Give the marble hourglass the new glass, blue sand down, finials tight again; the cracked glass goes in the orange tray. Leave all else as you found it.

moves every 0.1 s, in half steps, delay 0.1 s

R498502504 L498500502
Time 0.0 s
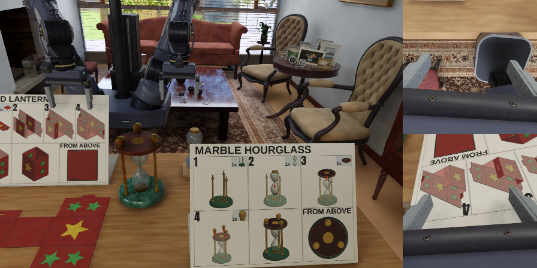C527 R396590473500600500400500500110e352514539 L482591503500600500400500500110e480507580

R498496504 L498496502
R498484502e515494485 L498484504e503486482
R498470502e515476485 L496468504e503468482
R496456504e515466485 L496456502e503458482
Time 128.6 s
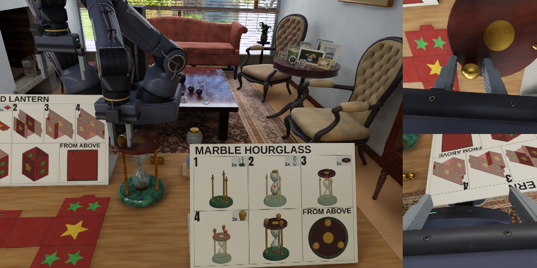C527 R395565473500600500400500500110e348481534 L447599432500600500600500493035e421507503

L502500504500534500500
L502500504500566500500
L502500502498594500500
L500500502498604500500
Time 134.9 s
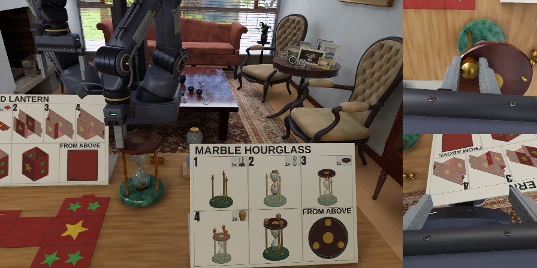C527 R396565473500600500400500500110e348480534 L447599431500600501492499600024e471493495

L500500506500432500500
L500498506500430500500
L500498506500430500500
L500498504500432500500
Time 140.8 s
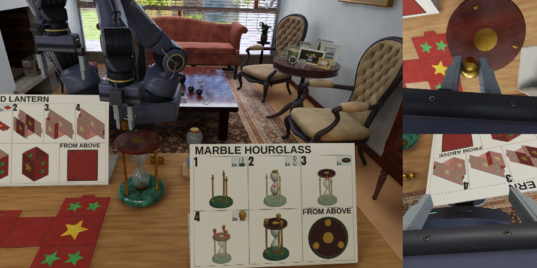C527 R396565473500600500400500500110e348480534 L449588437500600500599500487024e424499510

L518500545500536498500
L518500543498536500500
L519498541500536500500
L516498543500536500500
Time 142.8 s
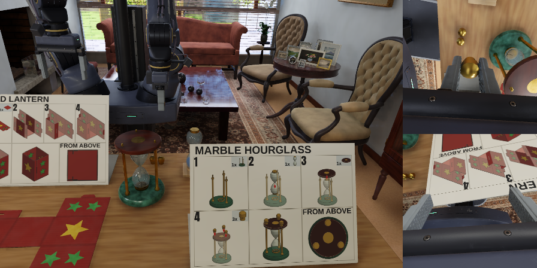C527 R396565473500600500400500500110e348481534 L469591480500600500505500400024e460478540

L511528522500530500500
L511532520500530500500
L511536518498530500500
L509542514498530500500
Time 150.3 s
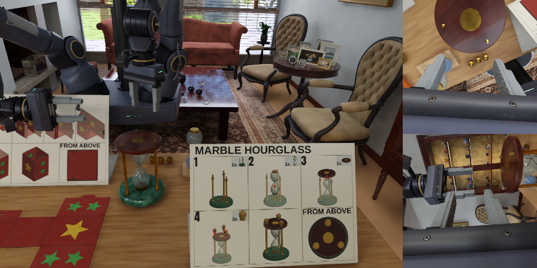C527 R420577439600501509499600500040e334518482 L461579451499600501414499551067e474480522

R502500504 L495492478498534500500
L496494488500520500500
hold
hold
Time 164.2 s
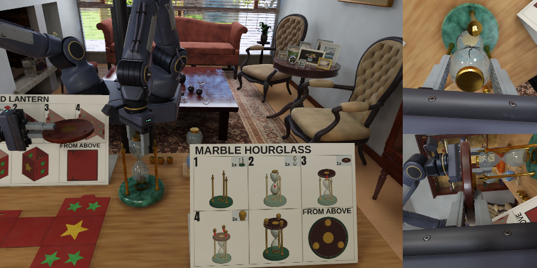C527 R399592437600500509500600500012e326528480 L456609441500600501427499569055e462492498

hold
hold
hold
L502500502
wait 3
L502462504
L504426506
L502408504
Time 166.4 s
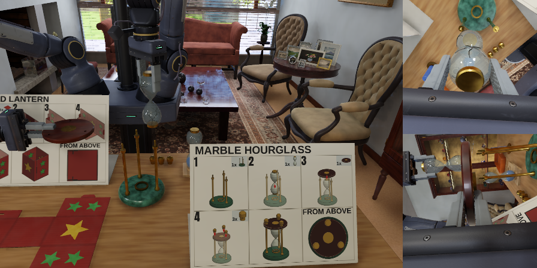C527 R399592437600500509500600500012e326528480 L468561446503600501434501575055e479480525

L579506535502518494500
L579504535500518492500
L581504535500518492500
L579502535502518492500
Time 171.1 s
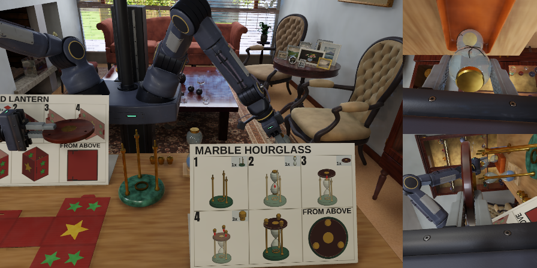C527 R399592437600500509500600500012e326528480 L577622479561579496507499600055e492514478

L500510504
L500510504
hold
hold
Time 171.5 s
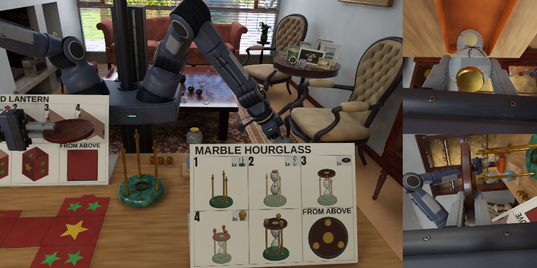C527 R399592437600500509500600500012e326528480 L577623479562579496507499600055e492517477

hold
L494506504
L490510504
L486512503
L486514503
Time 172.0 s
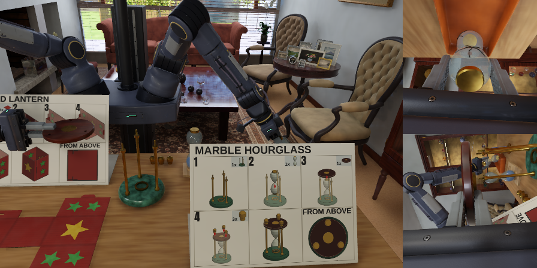C527 R399592437600500509500600500012e326528480 L577624479562579496507500600055e490518475

L488514506
L490514506
L492516506e498512494
L492516504
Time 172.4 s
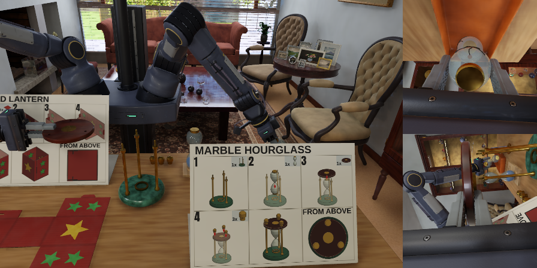C527 R399592437600500509500600500012e326528480 L574626479562579496507500600055e488522473

L494510504
hold
hold
L500502504
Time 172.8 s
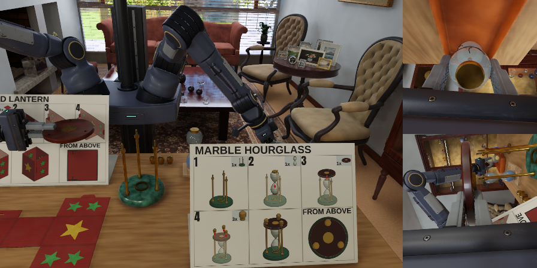C527 R399592437600500509500600500012e326528480 L573628479562579496507499600055e487523472

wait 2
L494510502
L488518500
L486524502
L486526505
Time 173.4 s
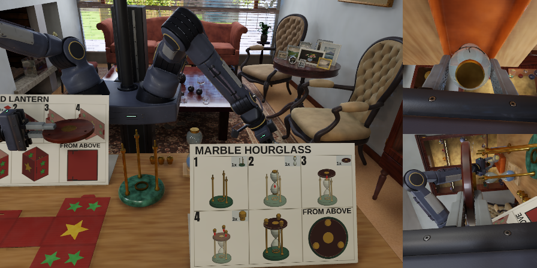C527 R399592437600500509500600500012e326528480 L572630479562579496507499600055e486525471

L488526506
L488524506
L490524506
L490526506
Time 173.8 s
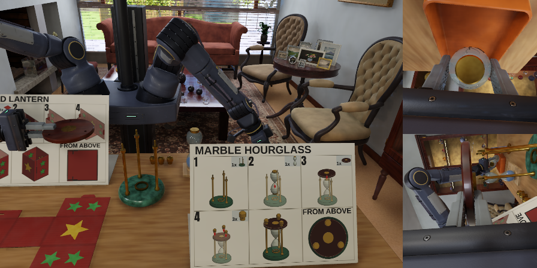C527 R399592437600500509500600500012e326528480 L569635479562579496507499600055e483531467

L492524504
L494522502
L494520502
L494518504
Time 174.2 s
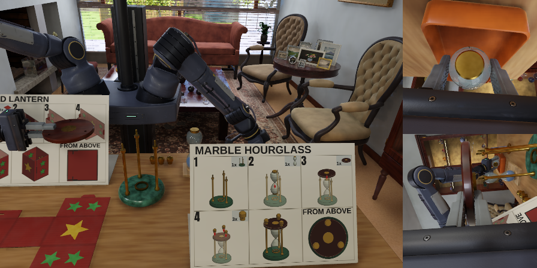C527 R399592437600500509500600500012e326528480 L568639479562579496507499600055e481537465

L496516506
L498514506
L500512504
L500510502
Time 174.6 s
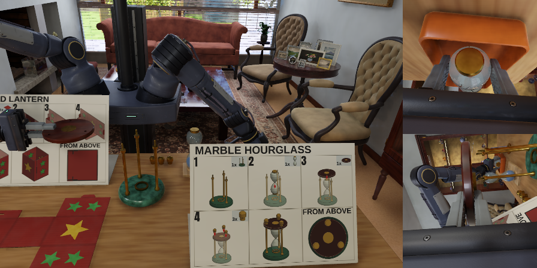C527 R399592437600500509500600500012e326528480 L567642480562579496507499600054e480541464

hold
L498504504
hold
hold
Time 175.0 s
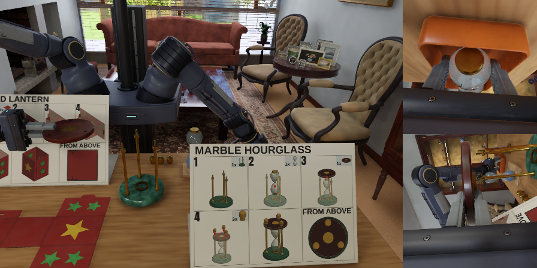C527 R399592437600500509500600500012e326528480 L567644480562579496507499600054e480542463

L500502502500500500512
hold
hold
hold
hold
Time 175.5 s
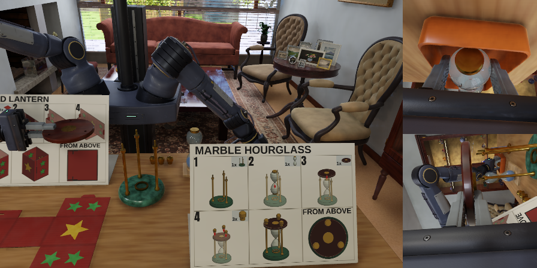C527 R399592437600500509500600500012e326528480 L567644480562579496507499600057e480542463

hold
L500498504
L496482504
L494466502
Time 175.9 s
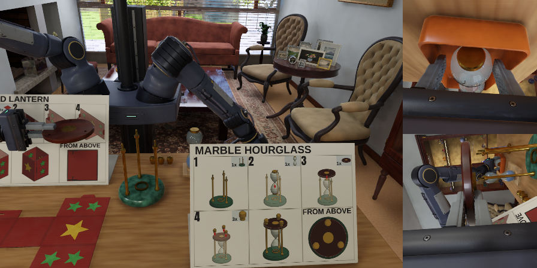C527 R399592437600500509500600500012e326528480 L567643480562579496507499600066e480542463

L492456504
L494454506
L494452504
L494448504
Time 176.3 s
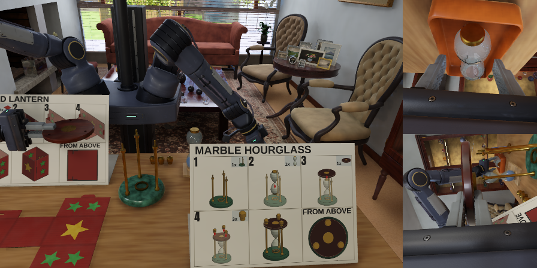C527 R399592437600500509500600500012e326528480 L565633480562579496507499600066e479531467

L492444504
L492448504
L496470504
hold
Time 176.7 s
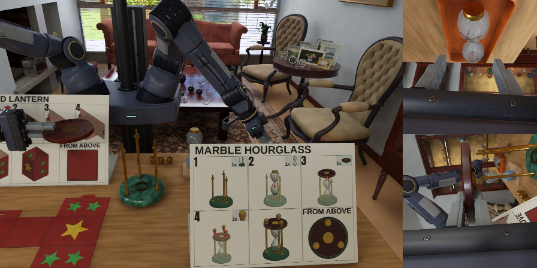C527 R399592437600500509500600500012e326528480 L564621480562579496507500600066e478517474

hold
hold
L500502504
hold
hold
L500502504
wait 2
L472480503498492514504
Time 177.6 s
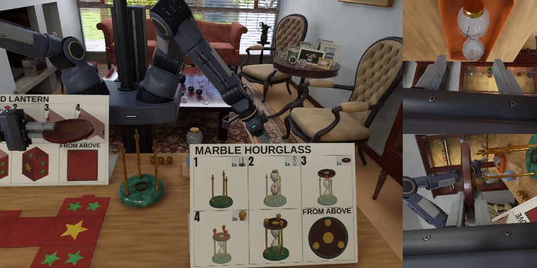C527 R399592437600500509500600500012e326528480 L564621480562579496507499600066e478515475

L444458502493484526500
R500498506 L434442500491480530500
L432440498493480532503e563410644
L430440496493482532500
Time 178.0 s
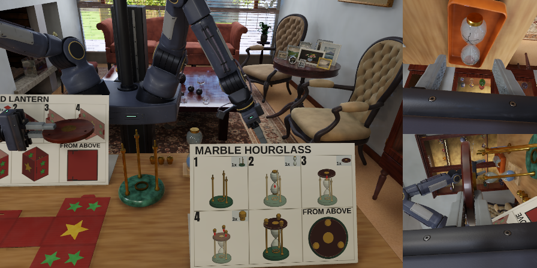C527 R399592437600500509500600500012e326528480 L555614479550587499496504600070e488495497

L426444495493480532500
L428450497495480532500
L426454495493480532500
L428464497493476526500
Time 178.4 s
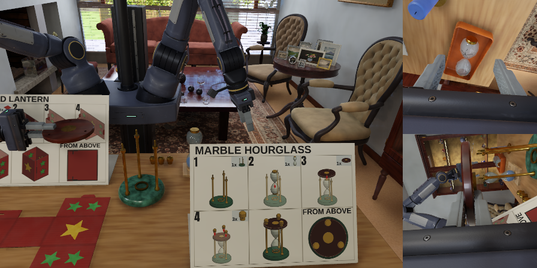C527 R399592437600500509500600500012e326528480 L540602478529596500481506598069e495484523

L430476500497472516500
L430488498500470512504
L430494496498470512500
L430496500498470512500
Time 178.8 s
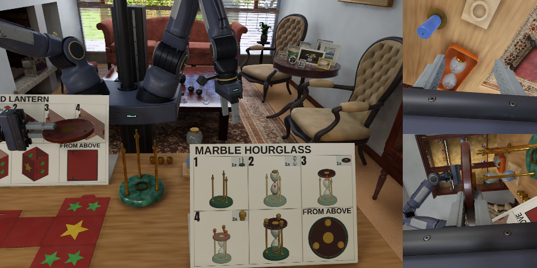C527 R399592437600500509500600500012e326528480 L525596477515599501462505592069e495482532

L432494502498472510500
L432492500498472510500
L434496498498470512500
L438506500498470512500
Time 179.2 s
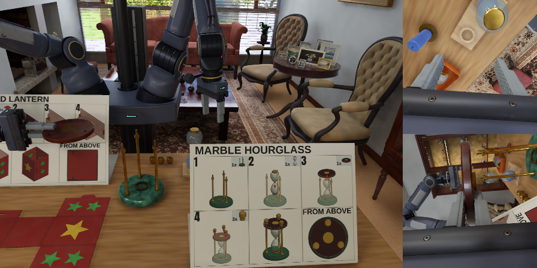C527 R399592437600500509500600500012e326528480 L510595475507600501442503582073e495482535

L448518502498472510500
L460538503500482506500
L476554503500494504503
L490542504
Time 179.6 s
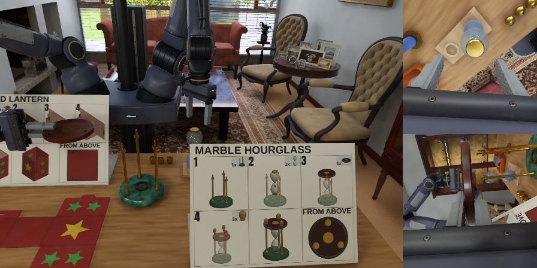C527 R399592437600500509500600500012e326528480 L499599475500600501428500569073e493482531

L498516504
L500500506498500500497
hold
hold
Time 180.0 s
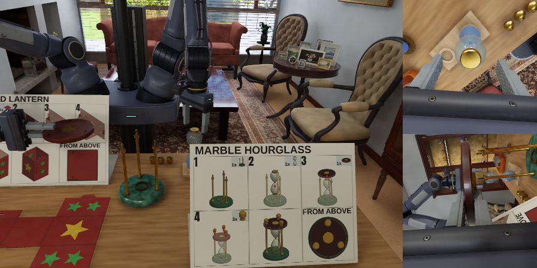C527 R399592437600500509500600500012e326528480 L497605475499600500427499569076e491483525

hold
hold
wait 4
L500498502500500500503
hold
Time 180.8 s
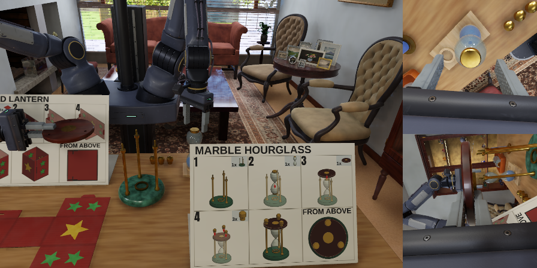C527 R399592437600500509500600500012e326528480 L497605475499600500428499569073e491483526

hold
hold
L500500504500500498497
hold
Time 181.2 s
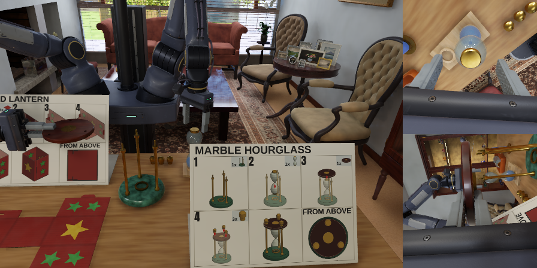C527 R399592437600500509500600500012e326528480 L497604475499600500428499569076e491483526

hold
hold
L500518504
L500536504
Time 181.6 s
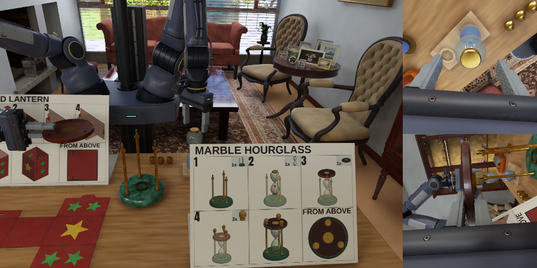C527 R399592437600500509500600500012e326528480 L497604475500600500428500569076e491482525

L500542504
L502540504500500500497
L502530504
L500520502
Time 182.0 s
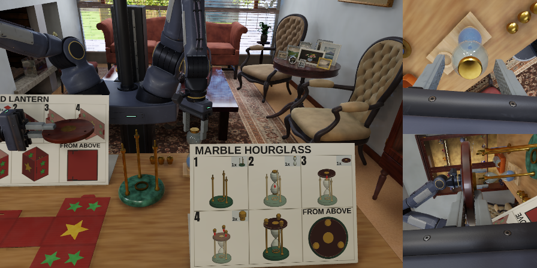C527 R399592437600500509500600500012e326528480 L497613475500600501428499569070e490485516

L500516502
L500516502
hold
L500504504500500500503
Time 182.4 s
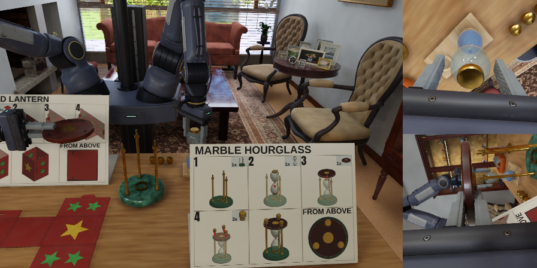C527 R399592437600500509500600500012e326528480 L497617475500600501428499569070e490487511

hold
hold
L502500502500500500497
hold
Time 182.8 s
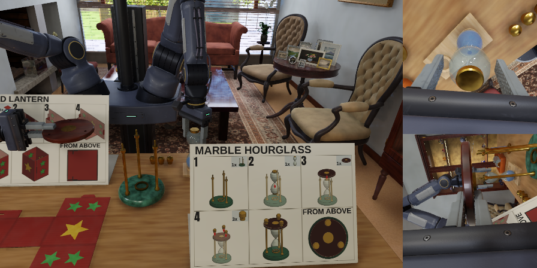C527 R399592437600500509500600500012e326528480 L497617475500600501428499569073e490487511

hold
hold
L500500504498500500495
hold
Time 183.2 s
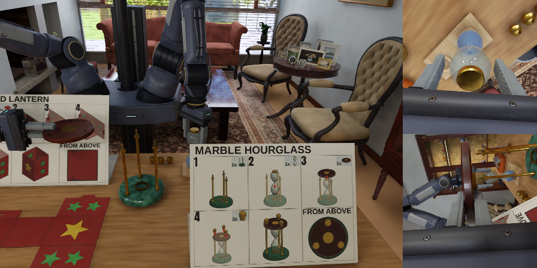C527 R399592437600500509500600500012e326528480 L497617475499600501428499569065e490487511

L502500504500500500495
hold
L500500502500500500495
hold
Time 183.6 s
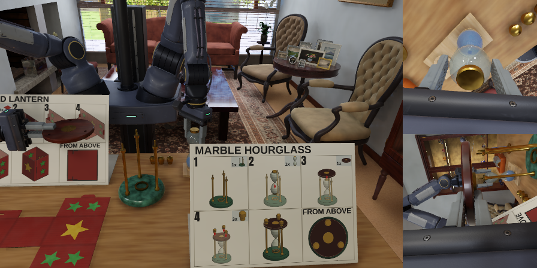C527 R399592437600500509500600500012e326528480 L497617475499600501428499569055e490487511

L500500502500500498495
hold
hold
L502502504
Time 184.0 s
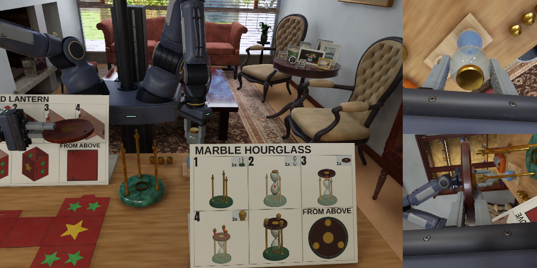C527 R399592437600500509500600500012e326528480 L497617475500600501428499569055e489487511

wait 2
L502492502
L502482504
L500476504e490498498
L500474504
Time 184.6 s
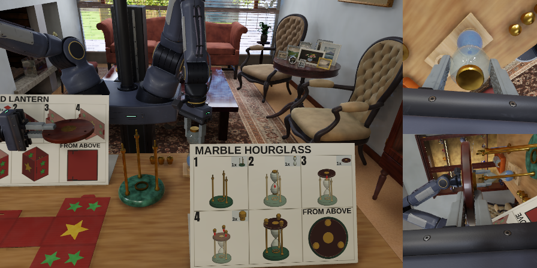C527 R399592437600500509500600500012e326528480 L497615475500600501428499569055e490486513

L500470502
L498466502
L496454500
L496444500
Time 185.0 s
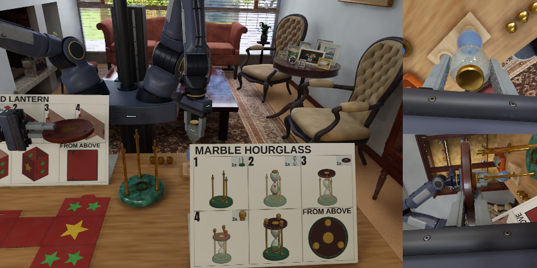C527 R399592437600500509500600500012e326528480 L497609475500600501428499569055e489484520

L494438498
L492434498
L492430498
L492428500
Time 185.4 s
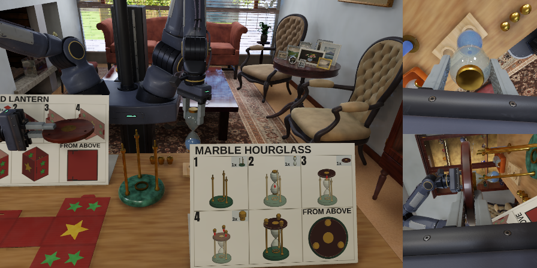C527 R399592437600500509500600500012e326528480 L496598474500600501428500569055e493481533

L490432496
L482436489
L471438479
L459440469
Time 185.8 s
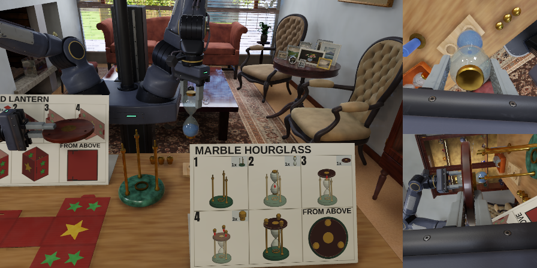C527 R399592437600500509500600500012e326528480 L493581471500600500428500569055e497482543

L451442462
L447442460
L445448460
L441456460
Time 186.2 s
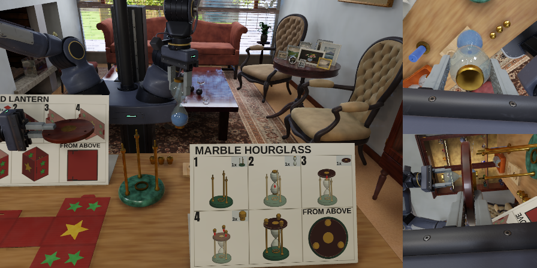C527 R399592437600500509500600500012e326528480 L484568463500600501428500569055e495481540

L441470460e435494426
L441482458
L442492456
L442498456
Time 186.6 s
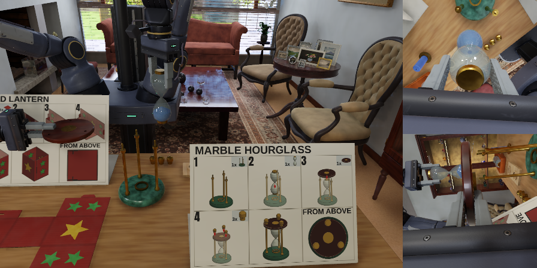C527 R399592437600500509500600500012e326528480 L471561453500600501428500569055e486480531

L445506462
L455512468
L467522477
L480534487
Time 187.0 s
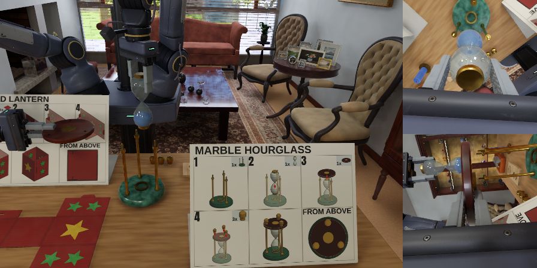C527 R399592437600500509500600500012e326528480 L460562444500600501428499569055e477481521

L490546496
L498556500
L502566502
L502572502
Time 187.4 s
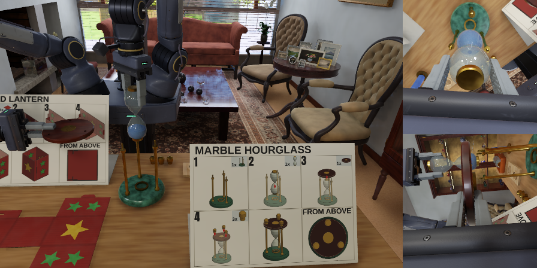C527 R399592437600500509500600500012e326528480 L456572441500600501428499569055e473482516

L502580504
L502582504
L500578504e468534435
L500570504
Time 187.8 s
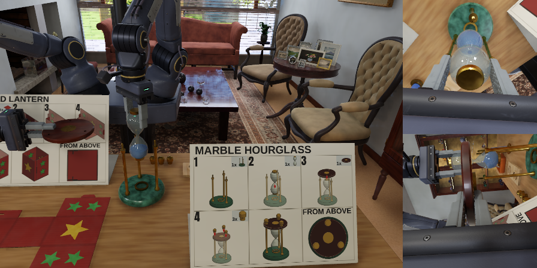C527 R399592437600500509500600500012e326528480 L457589441500600501428499569055e470485509

L500562504
L502556506
L502546504
L502538504
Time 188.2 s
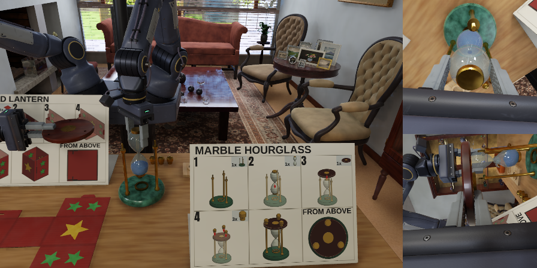C527 R399592437600500509500600500012e326528480 L456603441500600501428499569055e466490501

L502522504
hold
L500498504
hold
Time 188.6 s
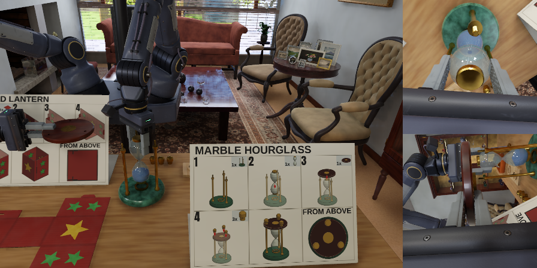C527 R399592437600500509500600500012e326528480 L457609441500600501428500569055e466492498

hold
L502504502
L502508502
L500510504
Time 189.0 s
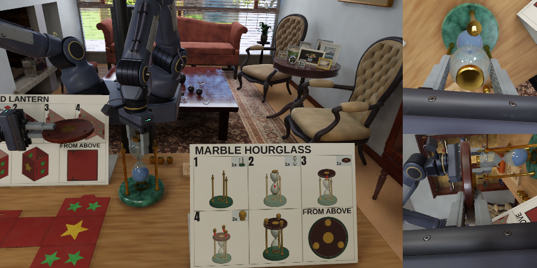C527 R399592437600500509500600500012e326528480 L456608441500600501428500569055e465492498

L500510504
L502510504
L502510504
hold
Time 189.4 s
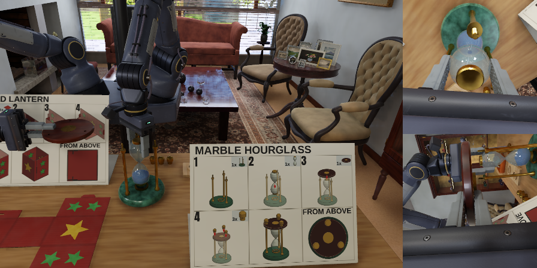C527 R399592437600500509500600500012e326528480 L456611441500600501428500569055e465493497

hold
hold
L500502504
hold
L500504504
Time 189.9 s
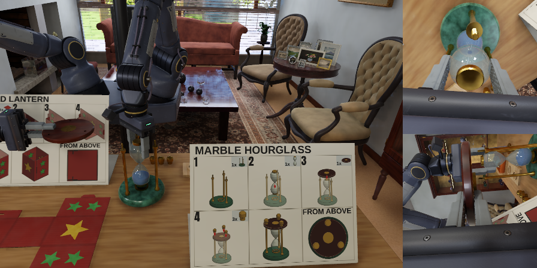C527 R399592437600500509500600500012e326528480 L456612441500600501428500569055e465493496

L502504504
L502504504
L502504504
hold
